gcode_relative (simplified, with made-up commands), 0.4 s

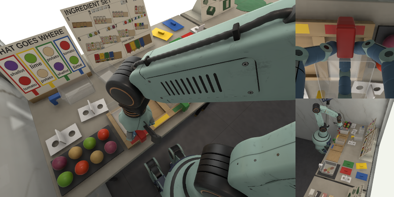R 199 132 82, 2 2 -100, 33 94 3, 17, tips 0 -18 145, 15 11 146, -11 7 145. Base. Head -29 57. Camera 39 177 528, 47 -26 -84, -48 -88 0

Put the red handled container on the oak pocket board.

G91 G1 X1.2 Y0.9 Z-18.2 A-0.9 B-0.3 C-0.8 S0.0
M100 (thumb) 0.0 -20.5 14.6
M100 (index) 23.1 17.8 25.0
M100 (middle) -20.9 11.9 21.0
